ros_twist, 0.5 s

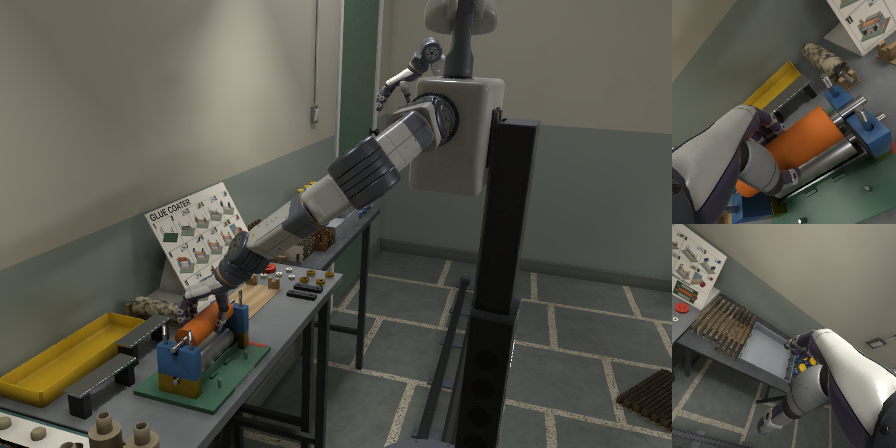R 341 -422 515, 0 0 -100, 100 0 0, 96, tips 15 -12 123, 21 106 124, 4 106 125, -13 107 122, -28 104 102. L 439 525 117, 6 3 -100, -100 -6 -6, 41, tips 15 -19 124, 21 -75 126, 3 -75 125, -12 -76 122, -27 -76 110. Base. Camera -241 1412 701, 37 -88 -30, -91 -40 4

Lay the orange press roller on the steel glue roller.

right_twist: {linear: {x: 0.000, y: 0.000, z: 0.000}, angular: {x: 0.00, y: 0.00, z: 0.00}}
right_gripper: {position: 0.096}
right_thumb: {thumb_x: 0.000, thumb_y: 0.000, thumb_z: 0.000}
right_index: {index_x: 0.000, index_y: 0.000, index_z: 0.000}
right_middle: {middle_x: 0.000, middle_y: 0.000, middle_z: 0.000}
right_ring: {ring_x: 0.000, ring_y: 0.000, ring_z: 0.000}
right_little: {little_x: 0.000, little_y: 0.000, little_z: 0.000}
left_twist: {linear: {x: 0.000, y: 0.000, z: -0.015}, angular: {x: 0.00, y: 0.00, z: 0.00}}
left_gripper: {position: 0.023}
left_thumb: {thumb_x: -0.001, thumb_y: -0.003, thumb_z: 0.000}
left_index: {index_x: 0.001, index_y: 0.006, index_z: 0.000}
left_middle: {middle_x: 0.001, middle_y: 0.006, middle_z: 0.000}
left_ring: {ring_x: 0.000, ring_y: 0.000, ring_z: 0.000}
left_little: {little_x: 0.000, little_y: 0.000, little_z: 0.000}
cmd_vel: {linear: {x: 0.000, y: 0.000}, angular: {z: 0.000}}
